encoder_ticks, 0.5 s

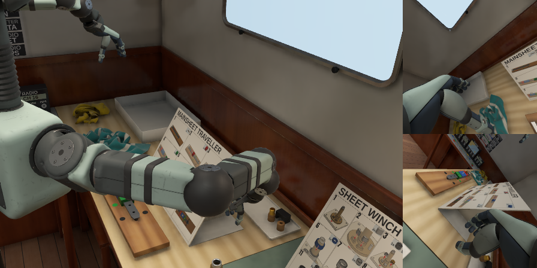R joints 131 81 37 96 50 -33 -133, 418 -390 968, 1 2 -100, 42 91 2, 31, tips 13 18 104, 18 61 105, 3 61 105, -11 61 102. L joints 165 22 34 98 47 -29 -20, 521 190 1280, 0 0 -100, -100 0 0, 81, tips 13 10 103, 18 -89 104, 3 -89 105, -11 -90 102. Torso joints 798. Base. Camera -339 -845 1660, 71 54 -45, 61 -79 3
3540,2966,2466,3139,2617,1669,536,31,13,18,104,18,61,105,3,61,105,-11,61,102,3921,2304,2439,3166,2582,1720,1817,81,13,10,103,18,-89,104,3,-89,105,-11,-90,102,798,0,0,2048

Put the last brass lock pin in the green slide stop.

3269,2797,2603,2848,2408,1694,824,31,13,18,104,18,60,105,3,61,105,-11,62,102,3918,2308,2439,3174,2580,1728,1821,81,13,10,103,18,-89,104,3,-89,105,-11,-90,102,803,0,0,2048
